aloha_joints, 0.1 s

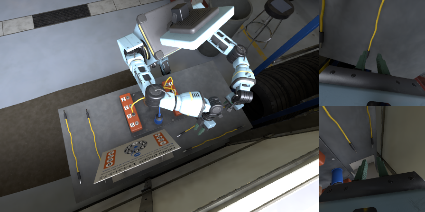R joints 133 15 -103 72 -103 97 -27, 649 -163 192, 29 -43 -86, 93 -7 35, 28. L joints 115 19 -82 63 -98 101 -45, 621 163 103, -7 10 -99, -100 -3 7, 29. Torso joints 379. Base. Camera 627 -486 1071, -25 23 -94, 55 83 6
[2.003, 0.330, -1.427, 1.096, -1.708, 1.764, -0.791, 0.26, 2.326, 0.263, -1.792, 1.260, -1.797, 1.695, -0.470, 0.25, 0.379, 0.000, 0.000, 0.000]

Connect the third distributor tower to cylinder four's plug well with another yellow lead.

[2.018, 0.323, -1.495, 1.124, -1.777, 1.799, -0.758, 0.26, 2.233, 0.290, -1.800, 1.273, -1.745, 1.688, -0.561, 0.25, 0.379, 0.000, 0.000, 0.000]
